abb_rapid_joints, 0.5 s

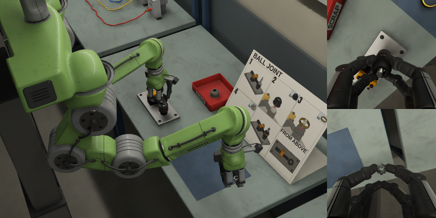R joints 20 -36 93 57 119 149 -156, 416 -321 160, 0 0 -100, -26 -97 0, 11, tips 19 -13 146, 18 14 146, -18 5 145, -18 -5 145. L joints -2 -42 78 73 42 -129 82, 424 206 98, 10 7 -99, -81 -57 -13, 14, tips 21 13 145, 18 -16 146, -18 -12 146, -18 13 145. Torso joints 796. Base. Camera -70 -1061 1260, 27 69 -67, 90 -43 -8
T_ROB_R: MoveAbsJ [20.2,-36.1,92.6,57.0,118.8,149.2,-156.4], vmax, fine, tool0;
T_ROB_R: g_MoveTo 11.0;
T_ROB_R: Set_thumb [19.0,-13.2,145.7];
T_ROB_R: Set_index [18.4,13.9,146.1];
T_ROB_R: Set_middle [-18.4,5.0,145.4];
T_ROB_R: Set_ring [-18.4,-5.2,145.4];
T_ROB_L: MoveAbsJ [-1.7,-42.2,78.4,72.6,41.9,-129.0,81.7], vmax, fine, tool0;
T_ROB_L: g_MoveTo 13.9;
T_ROB_L: Set_thumb [20.9,13.4,145.4];
T_ROB_L: Set_index [18.4,-16.5,146.5];
T_ROB_L: Set_middle [-18.4,-12.3,145.8];
T_ROB_L: Set_ring [-18.4,12.5,144.9];
Set_torso [795.9];
Set_base [0.0,0.0,0.0];

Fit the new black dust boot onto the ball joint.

T_ROB_R: g_MoveTo 0.0;
T_ROB_R: Set_thumb [18.9,1.8,138.7];
T_ROB_R: Set_index [17.4,-10.1,134.1];
T_ROB_R: Set_middle [-18.4,-17.0,133.3];
T_ROB_R: Set_ring [-18.4,16.7,133.4];
T_ROB_L: MoveAbsJ [-1.8,-41.8,77.8,72.4,41.4,-128.3,81.3], vmax, fine, tool0;
T_ROB_L: g_MoveTo 0.1;
T_ROB_L: Set_thumb [16.9,-4.5,136.5];
T_ROB_L: Set_index [21.4,12.6,130.4];
T_ROB_L: Set_middle [-15.4,10.8,132.8];
T_ROB_L: Set_ring [-15.4,-2.1,140.3];
Set_base [0.1,0.0,0.0];
